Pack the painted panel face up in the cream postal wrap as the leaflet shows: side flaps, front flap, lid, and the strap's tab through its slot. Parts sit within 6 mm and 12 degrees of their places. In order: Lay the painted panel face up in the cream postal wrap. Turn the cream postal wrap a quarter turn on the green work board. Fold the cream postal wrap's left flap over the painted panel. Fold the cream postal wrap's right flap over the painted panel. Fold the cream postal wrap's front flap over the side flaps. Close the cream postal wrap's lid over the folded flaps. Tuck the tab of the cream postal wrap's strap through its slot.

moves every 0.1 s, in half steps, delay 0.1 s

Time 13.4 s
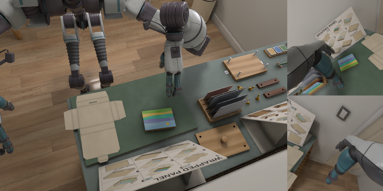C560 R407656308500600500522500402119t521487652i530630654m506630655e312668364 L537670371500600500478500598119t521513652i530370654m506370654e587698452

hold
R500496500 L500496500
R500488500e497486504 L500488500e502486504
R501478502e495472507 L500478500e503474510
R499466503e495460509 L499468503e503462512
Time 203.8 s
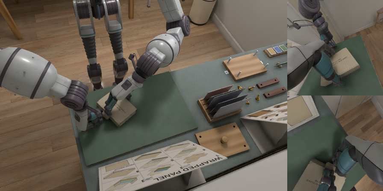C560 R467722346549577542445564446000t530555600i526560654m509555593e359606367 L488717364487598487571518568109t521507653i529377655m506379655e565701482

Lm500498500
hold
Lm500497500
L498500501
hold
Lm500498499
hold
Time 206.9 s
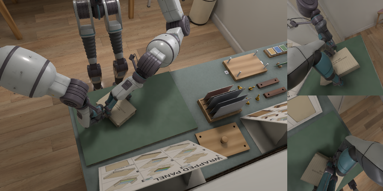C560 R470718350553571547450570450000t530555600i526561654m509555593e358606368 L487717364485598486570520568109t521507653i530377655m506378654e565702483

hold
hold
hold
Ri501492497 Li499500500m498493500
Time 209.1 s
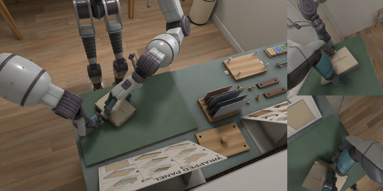C560 R468719342556567549453574453000t530555600i526560654m509555593e356609369 L487717364487598487571519568110t521507653i530378655m506376655e565701482

R514502493495498504500i500499500 Lm501504500
R530506488489498510500e546486480
R539508494488498512500
R538508506490498511500
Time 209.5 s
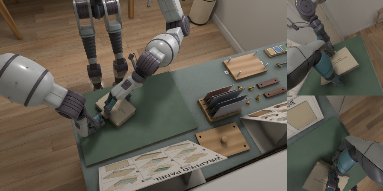C560 R472720340553571547450570449000t530555600i526560654m509555593e364607366 L487717364487598487570518568109t521507653i530378655m506377654e565701482

R527508516493498508500i500499500
R519502516
R509502509 Lm499503501
hold
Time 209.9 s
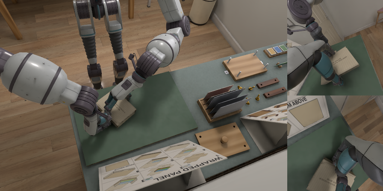C560 R477721343549575544448566446000t530555600i526560654m509555593e369607364 L487717364487598487571519568109t521507653i530378655m506377654e565701482

hold
hold
L501500502497496504500t500497500i500503500m500501500
L499498503494492505500t500493500i500506500m500500499
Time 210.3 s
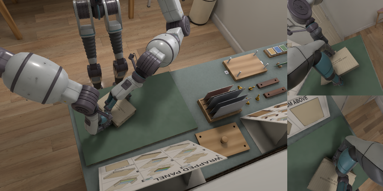C560 R477722343549575544448566446000t530555600i526560654m509555593e369607364 L487717364486598486570520569108t521506653i530379655m506378655e565702483

L497496499t500490500i500509500m500499500
L495496494502496499500t500495500i500505500
L493498490505498496500i500505500
L493500490t500490501i500506501m500504500
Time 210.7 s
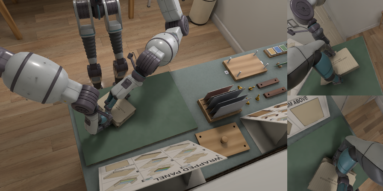C560 R477722343549575544448566446000t530555600i526560654m509555593e369607364 L486716364486598485567521571097t522500653i530386655m506378655e564702484

L494498492503500496500t500477501i500512501m500508500
L495500494505500496500t501467500i500518501m500510500
Rt499500500 L495502494505500496500m500509500
Ri500498499 L495502494505500496500t500478497i500512499m499509499
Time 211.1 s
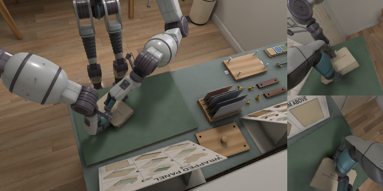C560 R477721342549575544447566446000t530555600i526561654m509555593e368607364 L486716363488598487568518571074t523487655i530396656m506388655e563702481

L495506494505500496500t499486498i500507499m499504499
L495508494506500495500t499492499i500503499m499499500
L496510495t499496499i500500499m500496500
Lt499498499i500499500m500495500
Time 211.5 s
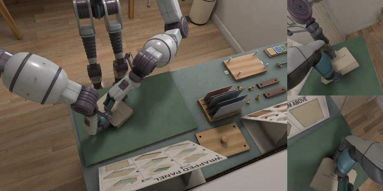C560 R477721342549575544447566446000t529554600i526561654m509555593e368607364 L485715363490599488568515572073t523488654i530397654m506393654e563702479

Lt499499499i500497500m500494500
Rt500501500 Lt499500500i500496500
Lt499500500
Lt499501500i500495500m499497500
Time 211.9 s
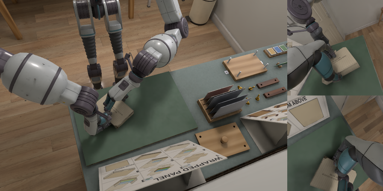C560 R477721342549575545448566446000t529555600i526560654m509555593e368607364 L485716363489599488568516572077t522490653i530396654m506389654e563702479

R502500504
R491498491501496497500 L499506498t499501500i500497500m499496500
R481494478505494493500
R477476475510494489500i499500500e470498512 Lt500501500i500497500m500500501
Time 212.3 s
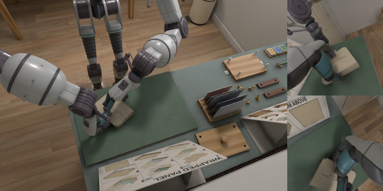C560 R475721340550572547451569447000t529554600i526560654m509555593e366608365 L485716363490599489568515572082t522492653i530392654m506388654e563702479

R478458482514498487500i500501500e464492513 L499504498t500502500i500499500m500503500
R477458498511500490500t500501500i500501500 L500504500t500504500i500497500m500501500
R504518505497500504500 L500500500500500500500m500500501
Lt500502500m500500501
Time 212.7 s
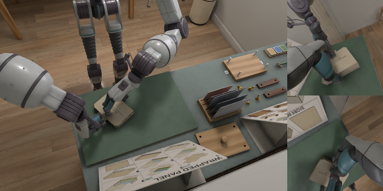C560 R472716339553568551455574450000t529554600i526560654m509555593e361607367 L485716363490599489568515572086t521495653i530389654m506389654e563702479

Lm500500501
hold
R496500502 L498502501
R491494504502500499500
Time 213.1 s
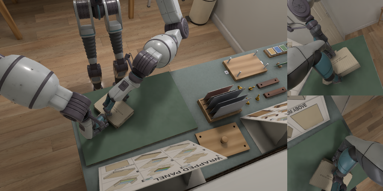C560 R474718339552569551454572449000t529554600i526560654m509555593e363608366 L485716362490599489568515572086t521495653i530389654m506389655e563702479

R476476509505500493500 L497504504504500498500
R462466518508500489500 L495506504505502497500
R462478527
R471496527e471492514
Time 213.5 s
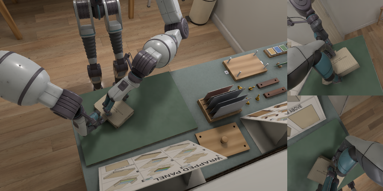C560 R468713342555565553457576452000t529554600i526560654m509555593e354607370 L485716363491599490569514571087t521495653i530389654m505388655e563701478

R487504515
R497502504 Lm501500500
hold
hold
